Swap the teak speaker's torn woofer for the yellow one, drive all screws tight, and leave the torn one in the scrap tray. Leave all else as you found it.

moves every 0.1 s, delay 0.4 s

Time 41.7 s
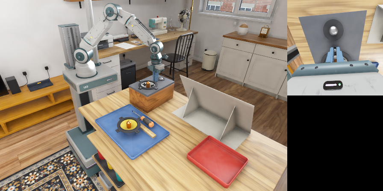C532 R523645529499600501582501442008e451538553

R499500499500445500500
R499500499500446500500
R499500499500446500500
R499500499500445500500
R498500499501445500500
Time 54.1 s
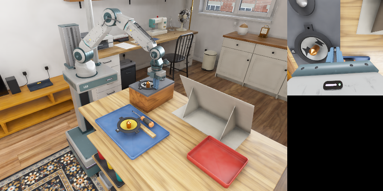C532 R523645504500600501584501446008e451543537

R499501498500446500500
R499501498500445500500e503510488
R499501498500445500500
R499501498500445500500
R500501498500445500500
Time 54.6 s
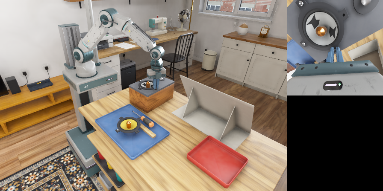C532 R522645503499600500584501554008e447543529

R500501498500446500500
R500501499500446500500
R500501499500445499500
R500501499500445499500
R500501499500445500500
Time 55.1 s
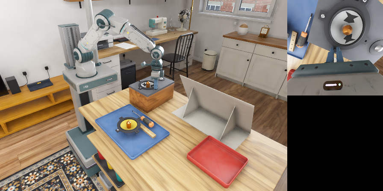C532 R523645502499600499506501600008e443546521

R500501499500445500500
R499502499500445500500
R500502499500445499500e507517488
R500502499501445500500
R500502499501446500500
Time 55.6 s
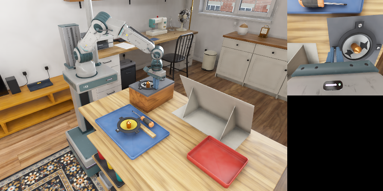C532 R524645502500600499417501555008e440549513

R500502499500446499500
R500502499500445499500
R499502499500449500500
R499502499500468500500
R499502499500493500514
